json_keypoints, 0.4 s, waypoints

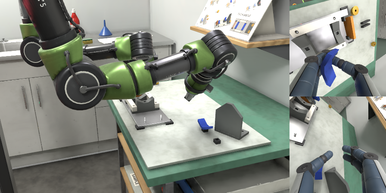R 560 -21 160, 40 77 -50, 71 8 70, 22, tips 0 -20 146, 12 19 146, -12 19 147. L 465 216 112, 16 37 -92, 39 83 40, 0, tips 0 -10 134, 12 -9 147, -12 -10 149. Base. Camera 149 -814 487, 26 89 -37, 96 -29 -3
{"right": {"points": [511.7, -113.0, 220.3, 544.9, -22.4, 145.9, 574.9, -19.2, 175.1], "thumb": [0.0, -20.2, 145.5], "index": [11.5, 18.7, 146.2], "middle": [-11.5, 19.0, 146.6]}, "left": {"points": [445.9, 172.0, 222.4, 468.5, 224.1, 116.2, 460.7, 207.5, 108.3], "thumb": [0.0, -9.9, 133.7], "index": [11.5, -8.8, 147.5], "middle": [-11.5, -9.7, 148.5]}, "base": [0.0, 0.0, 0.000]}

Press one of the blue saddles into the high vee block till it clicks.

{"right": {"points": [550.6, -70.1, 240.8, 579.6, 19.7, 163.8, 617.8, 4.9, 172.3], "thumb": [0.0, -19.8, 145.9], "index": [11.5, 18.8, 146.2], "middle": [-11.5, 19.4, 146.5]}, "left": {"points": [451.7, 146.9, 226.0, 493.5, 192.1, 122.5, 481.2, 178.9, 113.8], "thumb": [0.0, -11.6, 132.8], "index": [11.5, -5.8, 146.3], "middle": [-11.5, -5.8, 147.3]}, "base": [0.0, 0.1, 0.000]}
